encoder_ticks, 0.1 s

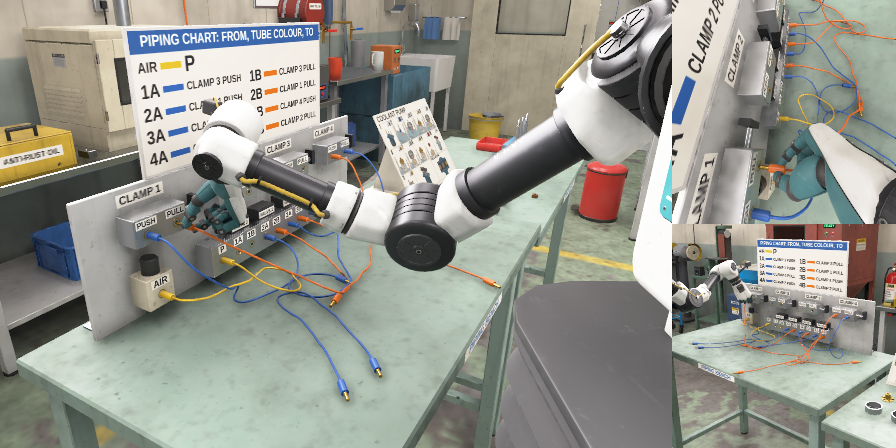R joints 35 26 78 3 -93 141, 578 -503 179, 75 0 -66, -52 -62 -59, 1, tips 15 36 124, 16 58 126, 6 45 62, -10 42 56, -22 42 51. Torso joints 389. Base. Camera 329 335 528, 0 -92 -38, -100 0 1
2446,2343,2936,2084,993,3652,1,15,36,124,16,58,126,6,45,62,-10,42,56,-22,42,51,389,0,0,2048

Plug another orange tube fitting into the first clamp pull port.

2449,2343,2930,2083,995,3651,0,16,48,119,18,45,121,6,45,62,-11,43,56,-21,42,50,389,0,0,2048
